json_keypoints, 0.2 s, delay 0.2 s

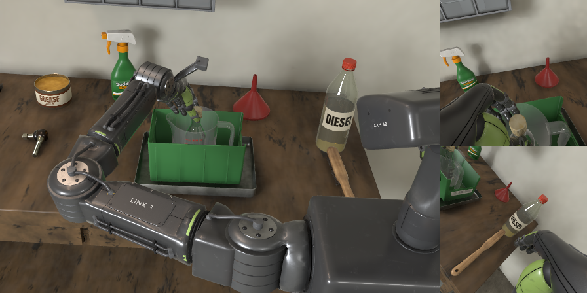R 414 -126 244, 0 0 -100, 94 34 0, 96, tips 15 -12 123, 21 106 124, 4 106 125, -13 107 122, -28 104 102. L 574 335 176, 15 -45 -88, -98 -21 -6, 31, tips 15 -21 125, 21 -67 126, 4 -66 125, -13 -60 122, -27 -62 109. Camera -480 301 876, 79 -3 -61, 1 -100 6
{"right": {"points": [414.1, -125.7, 363.5, 359.6, -145.3, 243.5, 468.7, -105.8, 243.6], "thumb": [15.0, -12.0, 123.1], "index": [21.1, 105.7, 124.2], "middle": [3.9, 106.2, 125.3], "ring": [-12.5, 106.7, 121.6], "little": [-28.2, 104.4, 102.2]}, "left": {"points": [555.3, 390.0, 281.3, 549.0, 330.2, 174.4, 598.3, 340.6, 177.6], "thumb": [14.9, -20.9, 124.6], "index": [21.1, -67.3, 125.8], "middle": [3.8, -65.5, 125.2], "ring": [-12.6, -59.8, 121.6], "little": [-27.2, -62.4, 109.5]}}

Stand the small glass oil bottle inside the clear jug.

{"right": {"points": [414.3, -125.4, 363.5, 359.8, -145.0, 243.4, 468.9, -105.5, 243.5], "thumb": [14.9, -11.9, 123.1]}, "left": {"points": [554.9, 389.5, 281.7, 542.6, 328.5, 174.4, 603.7, 341.3, 178.3], "thumb": [14.8, -17.8, 124.0], "index": [21.1, -75.2, 125.4], "middle": [3.8, -76.1, 124.4], "ring": [-12.6, -75.4, 121.6], "little": [-27.3, -78.3, 109.6]}}
